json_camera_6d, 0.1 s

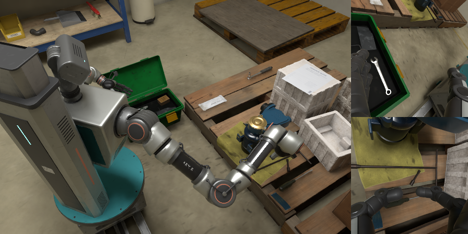R 497 159 1288, 20 25 95, 80 -60 -1, 19, tips 0 -19 129, 23 103 129, 0 17 131, -23 102 129. L -294 -119 1598, 82 56 12, -11 35 -93, 126, tips 0 76 145, 23 -74 147, 0 -74 147, -23 -74 147. Base. Camera 1399, -4 -69 -72
{"right": {"position": [0.497, 0.159, 1.288], "rotation": [-0.572, -0.757, 0.317, 0.796, -0.605, -0.006], "gripper": 0.019, "thumb": [0.000, -0.019, 0.129], "index": [0.023, 0.103, 0.129], "middle": [0.000, 0.017, 0.131], "ring": [-0.023, 0.102, 0.129]}, "left": {"position": [-0.294, -0.119, 1.598], "rotation": [0.565, -0.747, -0.351, -0.110, 0.353, -0.929], "gripper": 0.126, "thumb": [0.000, 0.076, 0.145], "index": [0.023, -0.074, 0.147], "middle": [0.000, -0.074, 0.147], "ring": [-0.023, -0.074, 0.147]}, "base": [0.000, 0.000, 0.000]}

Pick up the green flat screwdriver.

{"right": {"position": [0.508, 0.186, 1.289], "rotation": [-0.798, -0.484, 0.359, 0.584, -0.770, 0.258], "gripper": 0.019, "thumb": [0.000, -0.019, 0.129], "index": [0.023, 0.102, 0.129], "middle": [0.000, 0.017, 0.131], "ring": [-0.023, 0.102, 0.129]}, "left": {"position": [-0.294, -0.119, 1.598], "rotation": [0.565, -0.747, -0.351, -0.111, 0.353, -0.929], "gripper": 0.126, "thumb": [0.000, 0.076, 0.145], "index": [0.023, -0.074, 0.147], "middle": [0.000, -0.074, 0.147], "ring": [-0.023, -0.074, 0.147]}, "base": [0.000, 0.000, 0.000]}
